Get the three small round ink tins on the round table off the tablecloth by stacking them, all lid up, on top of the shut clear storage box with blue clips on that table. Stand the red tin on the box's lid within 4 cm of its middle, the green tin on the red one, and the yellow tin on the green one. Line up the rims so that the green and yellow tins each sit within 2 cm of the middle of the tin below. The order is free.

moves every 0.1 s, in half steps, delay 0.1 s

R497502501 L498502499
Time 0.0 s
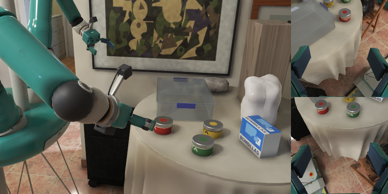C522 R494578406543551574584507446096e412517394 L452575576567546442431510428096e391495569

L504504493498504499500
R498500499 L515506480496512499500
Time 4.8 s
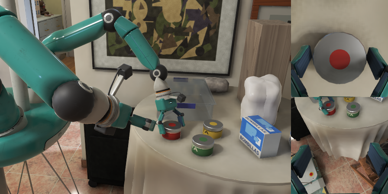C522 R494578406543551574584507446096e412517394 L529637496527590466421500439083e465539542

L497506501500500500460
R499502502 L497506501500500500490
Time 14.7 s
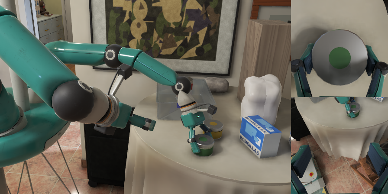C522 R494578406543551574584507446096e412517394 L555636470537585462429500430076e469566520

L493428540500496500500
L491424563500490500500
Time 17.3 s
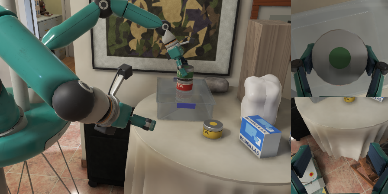C522 R494578406543551574584507446096e412517394 L549598571550585484469500405076e451527573

hold
L499500497
hold
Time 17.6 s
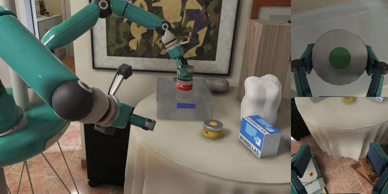C522 R494578406543551574584507446096e412517394 L549598571550585484469500405076e451527573

hold
hold
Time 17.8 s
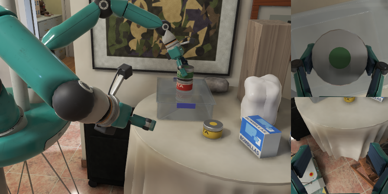C522 R494578406543551574584507446096e412517394 L549598570550585484469500405076e451528573

L497500501
L497504501
L498508499
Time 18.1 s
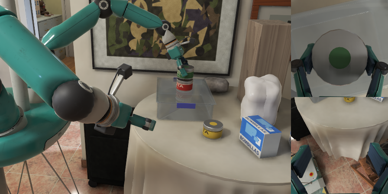C522 R494578406543551574584507446096e412517394 L549598571550585484469500405076e451528573

L496508499
L496508501
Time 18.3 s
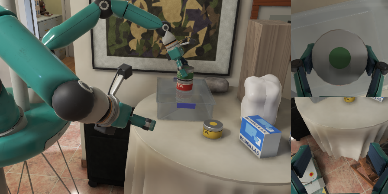C522 R494578406543551574584507446096e412517394 L549599570550585483469500405076e452528573

L496508501
L496506499500500500520
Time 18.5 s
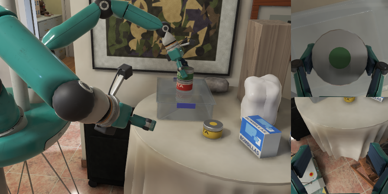C522 R494578406543551574584507446096e412517394 L549600571550585484469500405076e452528573

hold
hold
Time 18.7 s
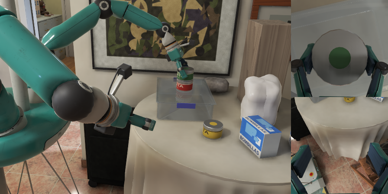C522 R493578406543551574584507446096e412517394 L549600570550585484469500405076e452528573

hold
hold
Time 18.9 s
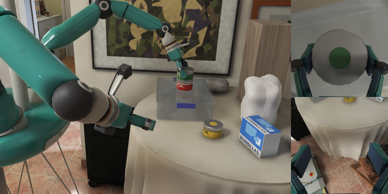C522 R494578406543551574584507446096e412517394 L549600570550585484469500405077e452528573

hold
L497500501
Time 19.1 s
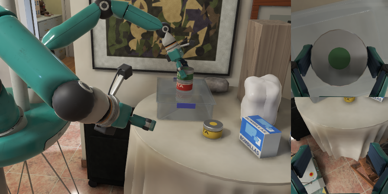C522 R494578406543551574584507446096e412517394 L549600570550585484469500405096e452528573

hold
hold
hold
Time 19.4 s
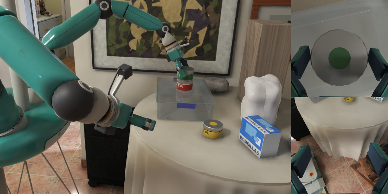C522 R494578406543551574584507446096e412517394 L549600570550585484469500405096e452528573

L493484502
L489464502
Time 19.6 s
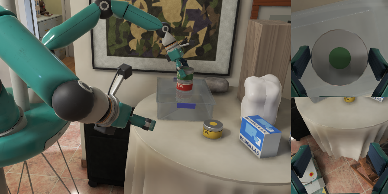C522 R494578406543551574584507446096e412517394 L549599571550585484469500405096e451528573

L483440500
L479430493
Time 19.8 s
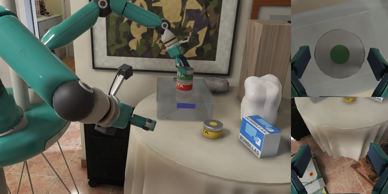C522 R494578406543551574584507446096e412517394 L548593571550585484469500405096e449525573

L486428466501502498500
L496440431499504497500
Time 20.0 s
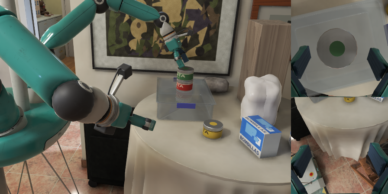C522 R493578406543551574584507446096e412517394 L546585568550585483468500405096e446521571

L510470408499506497500
L521500397499506497500
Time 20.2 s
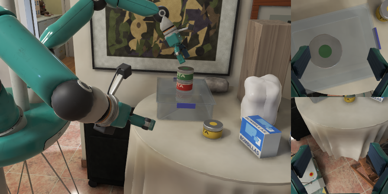C522 R493578406543551574584507446096e412517394 L547580558551584482467500406096e446519567

L527522397499506497500
L526532399498508495500
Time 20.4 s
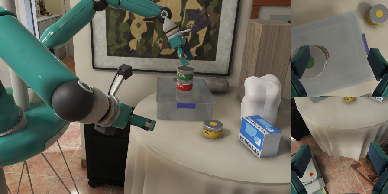C522 R494578406543551574584507446096e412517394 L550583547551584481465500407096e449520563

L527542402498508495500
L528550406498506495500
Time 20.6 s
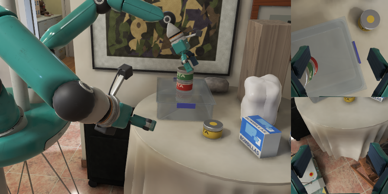C522 R494578406543551574584507446096e412517394 L554587536552583478462500408096e453523558

L531558411498506495500
L531562416498508495500
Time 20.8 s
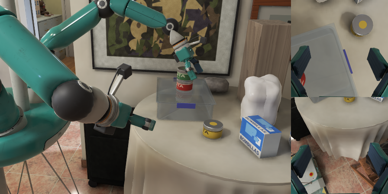C522 R493578406543551574584507446096e412517394 L557593526552582477460500409096e458528553

L532568420498508495500
L532572424498506495500
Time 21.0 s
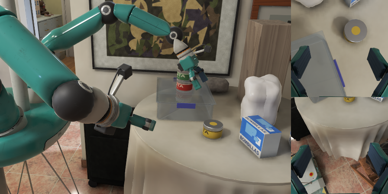C522 R494578406543551574584507446096e412517394 L561600517553581475457500410096e462534548

L532578433498506495500
L531580441498508495500
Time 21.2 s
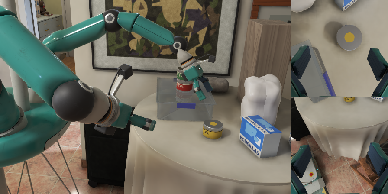C522 R494578406543551574584507446096e412517394 L565608509553580473455500411096e466543542

L526576456498506495500
L521568469
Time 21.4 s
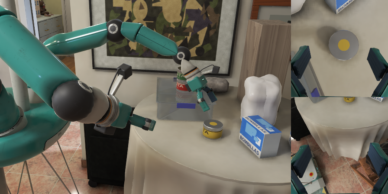C522 R494578406543551574584507446096e412517394 L568617504553579471452500412096e469552538

L516552484
L509538492
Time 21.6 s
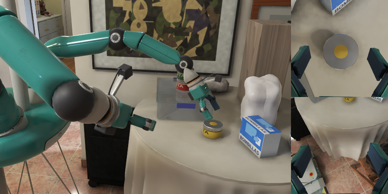C522 R494578406543551574584507446096e412517394 L571623502554579471452500412096e471559536

L503520499
hold
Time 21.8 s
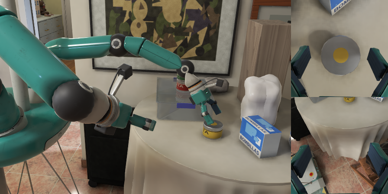C522 R494578406543551574584507446096e412517394 L571625501554579471452500412096e471562535

hold
hold
hold
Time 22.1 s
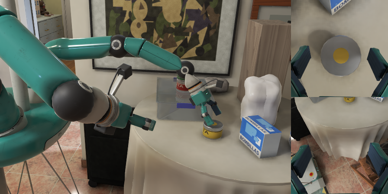C522 R494578406543551574584507446096e412517394 L571625501554579471452500412096e471562535

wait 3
L494514498
L495532496
